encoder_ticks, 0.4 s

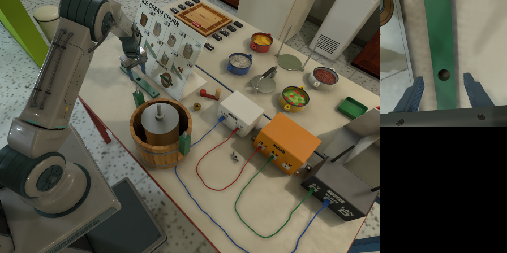R joints -27 53 18 86 -22 45 -42, 518 367 43, 1 -1 -100, -99 -11 0, 60. Torso joints 517. Base. Camera 220 -376 786, 36 41 -84, 79 -61 4
1740,2648,2257,3023,1802,2563,1566,60,517,0,0,2048

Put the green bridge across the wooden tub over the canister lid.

1735,2674,2248,3023,1794,2535,1573,60,517,0,0,2048
